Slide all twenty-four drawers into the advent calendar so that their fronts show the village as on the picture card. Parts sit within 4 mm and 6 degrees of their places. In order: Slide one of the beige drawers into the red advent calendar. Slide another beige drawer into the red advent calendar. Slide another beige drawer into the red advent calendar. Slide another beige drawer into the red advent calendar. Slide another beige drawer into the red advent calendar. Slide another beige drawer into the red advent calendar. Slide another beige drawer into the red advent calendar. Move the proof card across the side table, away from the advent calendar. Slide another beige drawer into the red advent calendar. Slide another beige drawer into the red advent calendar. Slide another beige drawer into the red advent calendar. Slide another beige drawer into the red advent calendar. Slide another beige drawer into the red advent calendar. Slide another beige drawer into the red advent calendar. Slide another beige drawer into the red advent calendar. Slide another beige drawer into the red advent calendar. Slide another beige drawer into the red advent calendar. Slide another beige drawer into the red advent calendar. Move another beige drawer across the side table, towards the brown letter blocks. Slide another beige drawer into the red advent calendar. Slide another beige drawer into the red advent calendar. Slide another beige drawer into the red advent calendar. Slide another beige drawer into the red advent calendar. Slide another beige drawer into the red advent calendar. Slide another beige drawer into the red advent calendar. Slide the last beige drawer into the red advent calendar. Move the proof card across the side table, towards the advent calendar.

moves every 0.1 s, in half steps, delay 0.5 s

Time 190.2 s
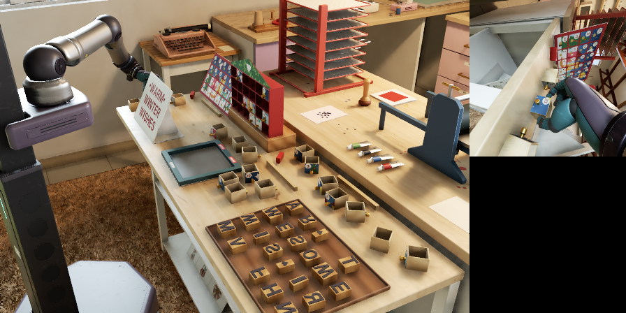C529 R412689716523567429595500531028t515517625i515576626m506544575r490540566l479539559e383606669

Rt501512498i501489498
Rt501513498i501488498m500500497r500500497
Rm500500497r500500497l501501497
Rm500500497
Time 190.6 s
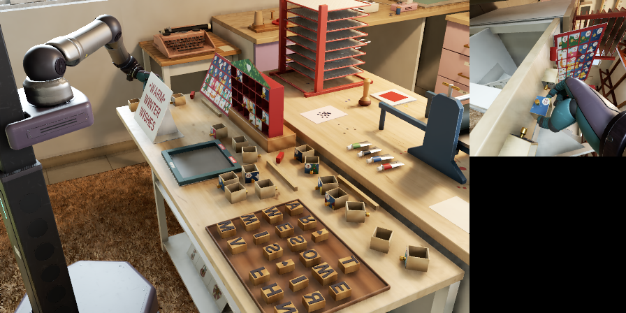C529 R412689716523567429595500531026t515517624i515573625m506544574r490540566l479539559e383606669

R501494498m500500497r500500497
R502484501m500500497r500500497l500500498
R507468504500498500500
R512454506499496502500t500512498m500500497r500501497l500500498
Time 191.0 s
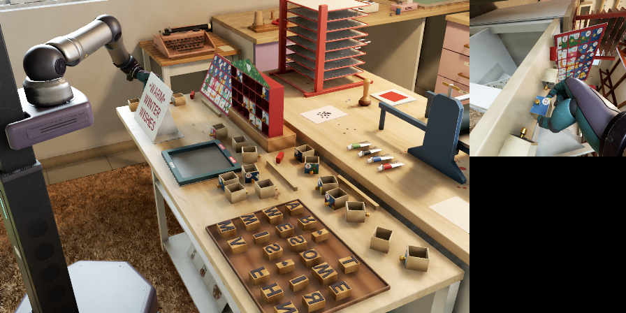C529 R412689716523567429595500531025t515518624i515572626m506544570r490540562l479539556e383606669

R521442504500492500500
R528434494500488500500m500500497l500501499
R537432481500480500500e531400471
R549436465500474500500m500501498r499501499
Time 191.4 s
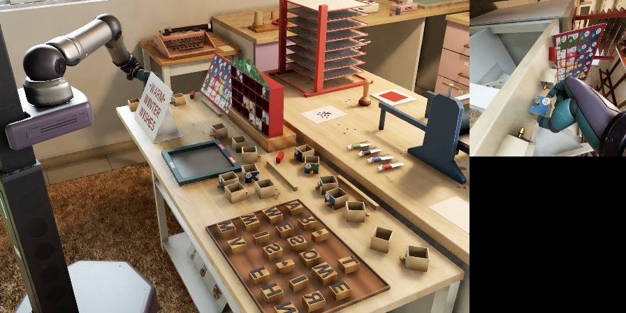C529 R412687716523567429595500531025t515518624i515572626m507544567r490540559l479540553e384604668

R560440452500470500500
R572442442500468500500r499502499l500501499
R577442436500468500500
R580446431500466500500
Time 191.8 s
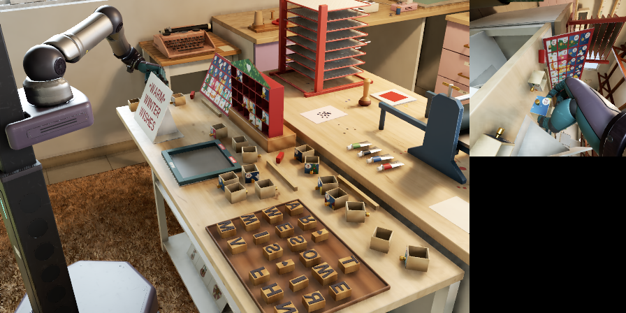C529 R417677716528567431593500538025t515518624i515572626m507544564r490541557l479541552e387594666

R580452426498466499500
R580456422498464499500
R580460422498464499500
R582462423500464500500
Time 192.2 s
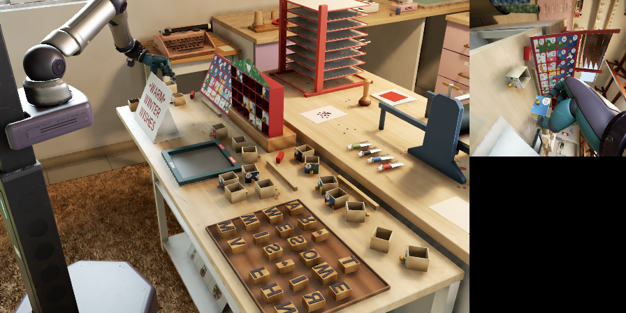C529 R428666708540567437584500554025t515518624i515572626m507545563r490542556l478542551e396576656

R582466423500466500500
R580470422500466500500
R577474418500464500500
R573478414500464500500
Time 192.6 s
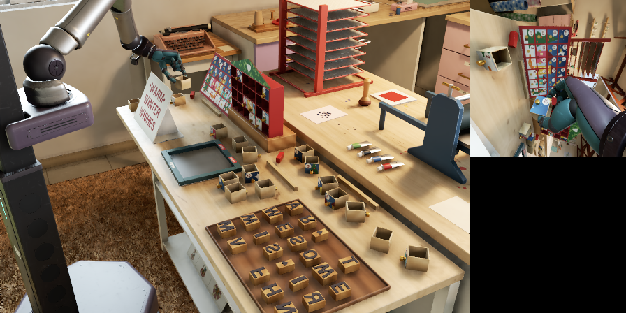C529 R442658696553566446571500570025t515518624i515572626m507545563r490543556l478542551e402560642

R568480411500462500500
R563484407500464500500e503452392
R561486403500462500500
R560488400500462500500
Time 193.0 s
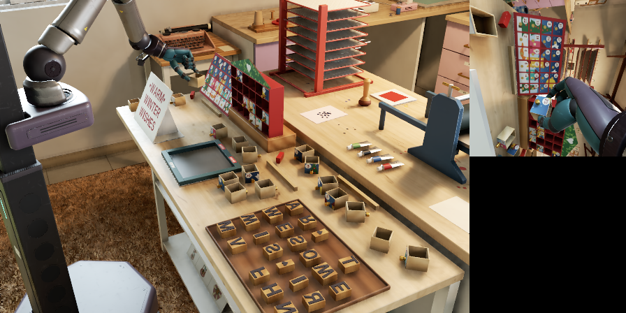C529 R456653684563566458555500583025t515518624i515572626m507545563r490543556l478542551e405549627

R559492398500462500500
R555500396500462500500e523494357
R553506397500462500500
R553510395500462500500e531530316
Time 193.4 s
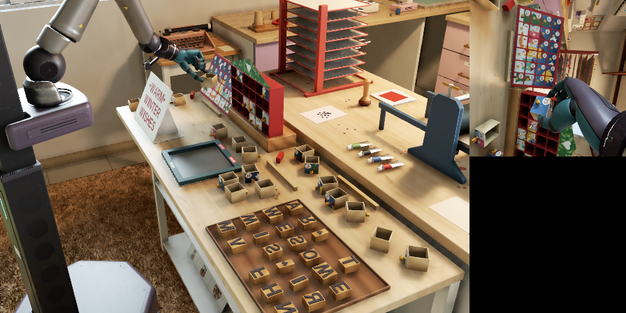C529 R468649669571565473536500593025t515518624i515572626m507545563r490543556l478542551e407542610

R553510395500460500500
R553510392500460500500
R552508394501462498500
R548510397501464498500
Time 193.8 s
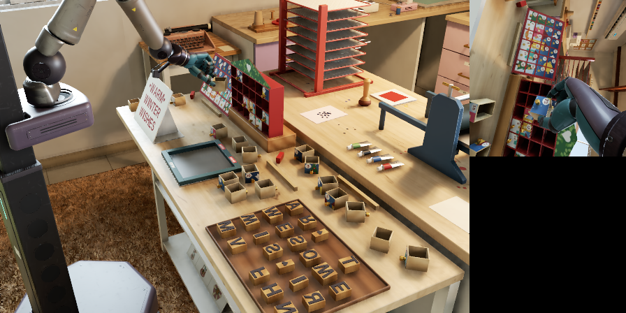C529 R477649653575566489514500599025t515519624i515572626m507545563r490543556l478542551e412542587

R548508401502466496500
R546506405502468496500e459714320
R544508413502470496500
R541510424501472498500
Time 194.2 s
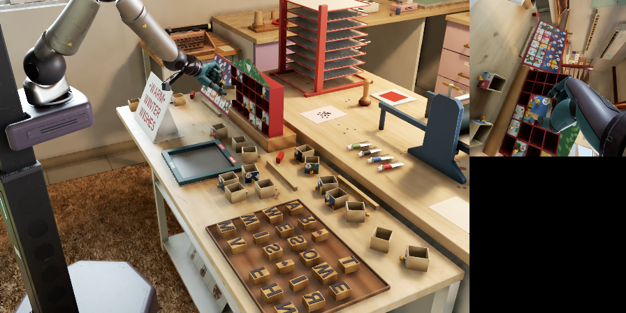C529 R485651636575566506491501600025t515519624i515572626m507545563r490543556l478542551e417555552

R538534439502476501500
R546510454501480498500
R546510472500484500500
R546508490500490500500
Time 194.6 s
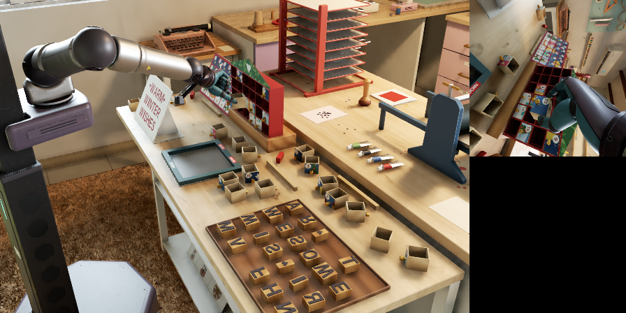C529 R493649621573565521472501596025t515519624i515572626m507545562r490543556l478542551e412589520

R541508503500494500500
R535504511
R523502512
R512502508
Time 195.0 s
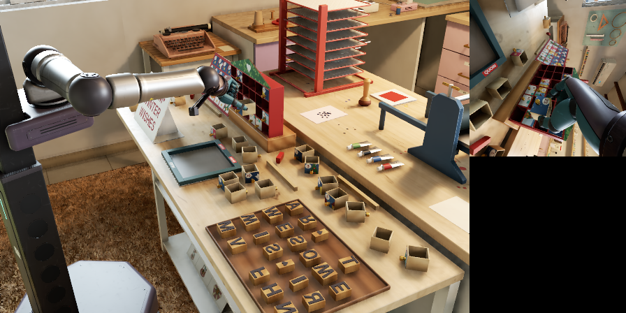C529 R500654612570565530460501592025t515519624i515572626m507545562r490543556l478542551e411608516

hold
hold
hold
hold
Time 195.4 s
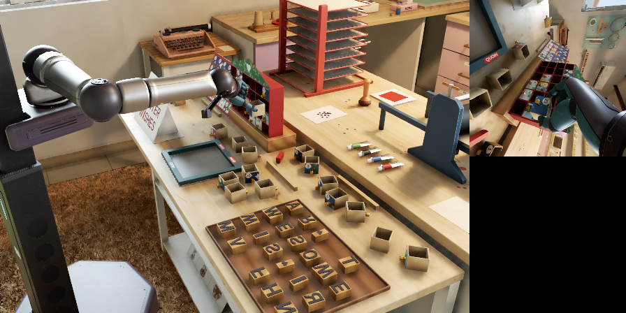C529 R507654613569565532458500591025t515519624i515572626m507545563r490543556l478542551e415611520

hold
R497500501
R496500503
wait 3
R498500499503502499500
R500498500505502498500
